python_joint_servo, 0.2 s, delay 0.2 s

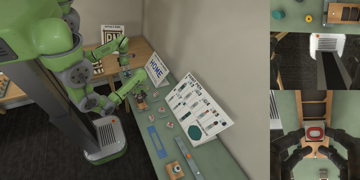R joints -27 -4 17 88 136 126 163, 410 -33 66, 0 0 -100, 100 0 0, 29, tips 18 -22 147, 18 23 147, -18 13 145, -18 -13 144. L joints -7 -52 79 84 123 144 -140, 353 163 206, 0 0 -100, 0 -100 0, 126, tips 18 74 147, 18 -74 147, -18 -74 147, -18 74 147. Torso joints 783. Base. Camera 177 -598 920, 20 59 -78, 94 -34 -1
right.servo_j([-0.465, -0.069, 0.291, 1.538, 2.366, 2.192, 2.839])
right.gripper.move(0.029)
right.move_thumb(0.018, -0.022, 0.147)
right.move_index(0.018, 0.023, 0.147)
right.move_middle(-0.018, 0.013, 0.145)
right.move_ring(-0.018, -0.013, 0.144)
left.servo_j([-0.127, -0.913, 1.385, 1.463, 2.147, 2.513, -2.439])
left.gripper.move(0.126)
left.move_thumb(0.018, 0.074, 0.147)
left.move_index(0.018, -0.074, 0.147)
left.move_middle(-0.018, -0.074, 0.147)
left.move_ring(-0.018, 0.074, 0.147)
torso.move(0.783)
base.move(0.000, 0.000, 0.000)

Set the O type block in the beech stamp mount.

right.servo_j([-0.466, -0.066, 0.283, 1.534, 2.376, 2.177, 2.849])
right.gripper.move(0.014)
right.move_thumb(0.018, -0.016, 0.145)
right.move_index(0.018, 0.014, 0.145)
left.servo_j([-0.127, -0.912, 1.385, 1.461, 2.147, 2.513, -2.439])
